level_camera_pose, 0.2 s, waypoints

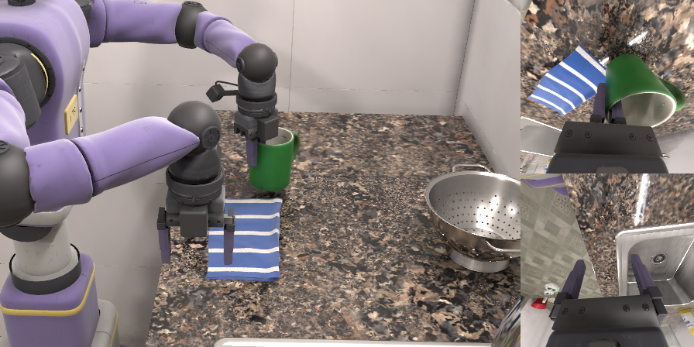R -68 531 703, 0 100 0, 100 0 0, 68. L 6 586 1058, 1 100 0, 75 0 66, 6. Camera 671, 1 50 86, 100 -2 0
R483633426500600500600500500068 L501647514501600500575500566006

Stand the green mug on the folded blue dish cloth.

L501646512501600500575499566000
